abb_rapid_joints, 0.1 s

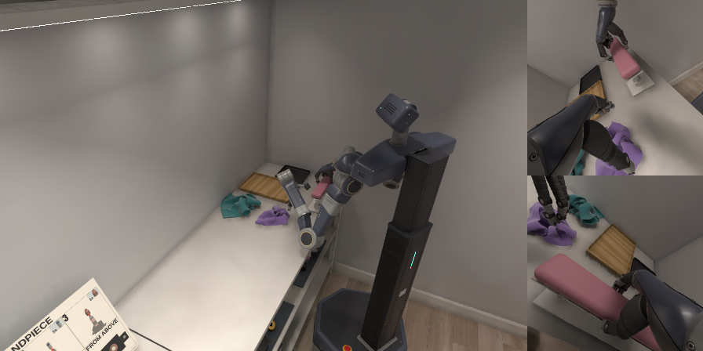R joints 34 39 -70 108 27 -84 21, 461 -48 121, -2 -2 -100, 88 47 -3, 52, tips 15 13 124, 24 80 125, 7 80 125, -10 43 56, -22 41 51. L joints 73 31 -64 111 61 -95 -41, 406 224 124, 0 0 -100, -57 82 0, 96, tips 15 12 123, 21 -106 124, 4 -106 125, -13 -107 122, -28 -104 102. Torso joints 601. Base. Camera -753 1221 1179, 71 -49 -51, -56 -83 2
T_ROB_R: MoveAbsJ [33.9,38.9,-69.9,108.3,27.2,-83.9,21.4], vmax, fine, tool0;
T_ROB_R: g_MoveTo 51.9;
T_ROB_R: Set_thumb [15.3,13.1,124.3];
T_ROB_R: Set_index [24.0,80.0,125.3];
T_ROB_R: Set_middle [6.5,80.1,125.2];
T_ROB_R: Set_ring [-10.3,42.7,56.2];
T_ROB_R: Set_little [-21.8,41.5,50.9];
T_ROB_L: MoveAbsJ [73.4,31.4,-63.5,111.1,60.5,-95.0,-41.3], vmax, fine, tool0;
T_ROB_L: g_MoveTo 96.0;
T_ROB_L: Set_thumb [15.0,12.0,123.1];
T_ROB_L: Set_index [21.1,-105.7,124.2];
T_ROB_L: Set_middle [4.0,-106.2,125.3];
T_ROB_L: Set_ring [-12.5,-106.9,121.5];
T_ROB_L: Set_little [-28.1,-104.4,102.2];
Set_torso [601.3];
Set_base [0.0,0.0,0.0];

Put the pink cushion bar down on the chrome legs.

T_ROB_R: MoveAbsJ [34.5,38.1,-70.4,108.1,26.7,-83.3,21.0], vmax, fine, tool0;
T_ROB_R: g_MoveTo 36.9;
T_ROB_R: Set_thumb [18.3,50.1,114.3];
T_ROB_R: Set_index [21.8,60.6,121.8];
T_ROB_R: Set_middle [5.5,61.2,120.1];
T_ROB_R: Set_ring [-10.6,42.2,56.0];
T_ROB_R: Set_little [-21.1,40.7,51.6];
T_ROB_L: MoveAbsJ [73.3,31.5,-63.5,111.0,60.5,-94.9,-41.3], vmax, fine, tool0;
Set_base [-0.1,0.1,0.0];
